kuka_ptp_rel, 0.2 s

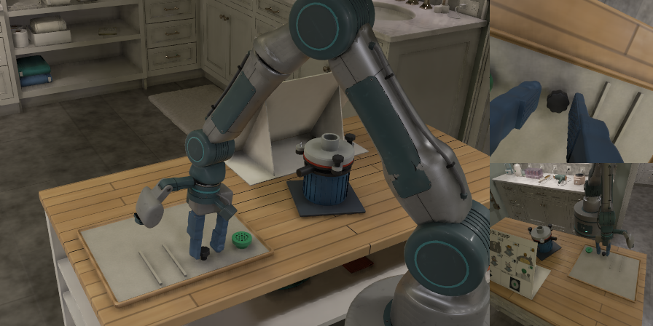R joints -32 32 115 14 31 12, 442 293 36, -2 13 -99, -14 98 14, 38. Torso joints 185. Camera -511 624 805, 80 -37 -48, -41 -91 2

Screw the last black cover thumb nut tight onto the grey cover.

PTP_REL {A1 0.00, A2 0.14, A3 0.06, A4 0.09, A5 -0.20, A6 -0.11}
